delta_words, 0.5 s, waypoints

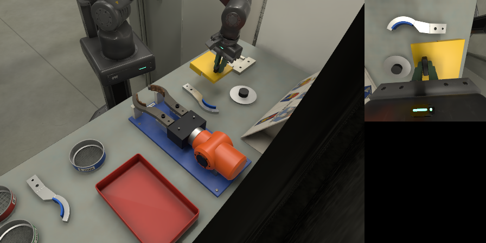R 149 617 797, -10 99 9, -70 -14 70, 13. Base. Camera 723, 1 76 65, 100 -2 0

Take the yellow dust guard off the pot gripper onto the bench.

R right 19 down 52 away 34 tipaway 1 tipleft 1 close 13
